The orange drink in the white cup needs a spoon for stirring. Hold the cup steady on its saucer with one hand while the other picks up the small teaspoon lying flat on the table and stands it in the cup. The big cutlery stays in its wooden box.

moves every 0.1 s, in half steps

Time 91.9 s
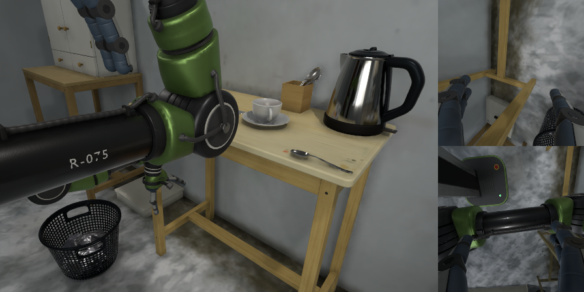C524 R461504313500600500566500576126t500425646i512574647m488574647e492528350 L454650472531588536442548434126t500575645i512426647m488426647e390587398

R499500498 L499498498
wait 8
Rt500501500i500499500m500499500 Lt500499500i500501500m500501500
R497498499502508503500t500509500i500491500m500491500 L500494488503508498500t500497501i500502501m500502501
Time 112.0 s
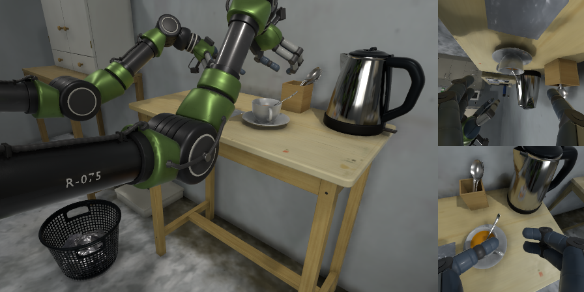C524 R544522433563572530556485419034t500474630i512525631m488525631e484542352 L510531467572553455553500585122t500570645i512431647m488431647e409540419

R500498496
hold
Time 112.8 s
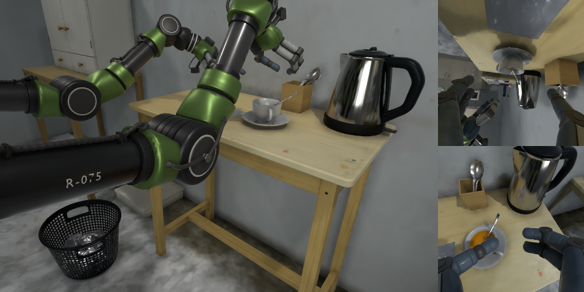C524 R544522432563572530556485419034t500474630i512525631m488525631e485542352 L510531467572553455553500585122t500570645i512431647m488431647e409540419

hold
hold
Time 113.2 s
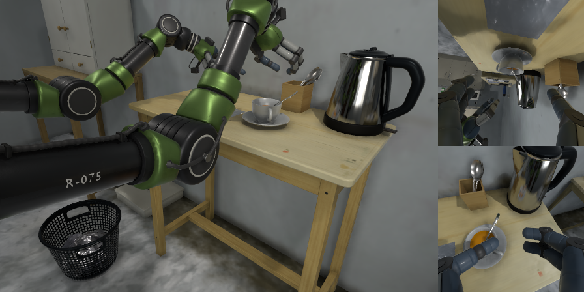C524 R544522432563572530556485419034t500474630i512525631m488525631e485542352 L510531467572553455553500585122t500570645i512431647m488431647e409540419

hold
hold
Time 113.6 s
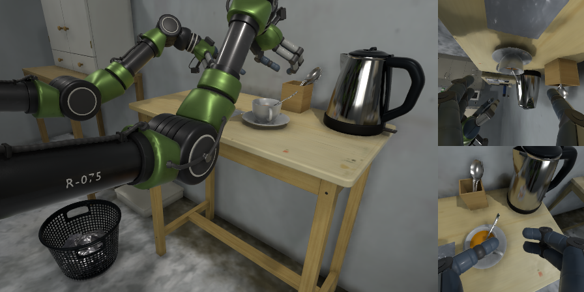C524 R544522432563572530556485419034t500474630i512525631m488525631e485542352 L510531467572553455553500585122t500570645i512431647m488431647e409540419

done
